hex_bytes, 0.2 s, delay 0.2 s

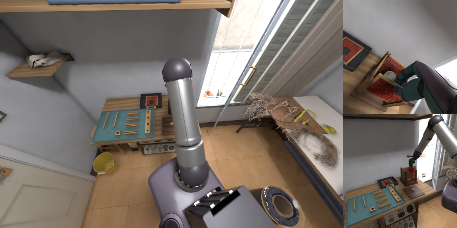R 60 657 724, 2 100 6, 2 -6 100, 1, tips 16 38 124, 24 54 125, 7 54 125, -10 43 56, -22 42 51. Camera 912, 0 79 61, 100 0 0

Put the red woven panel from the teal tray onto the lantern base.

8047FD840800800800FFF800800800800800800800800800800800800800800800
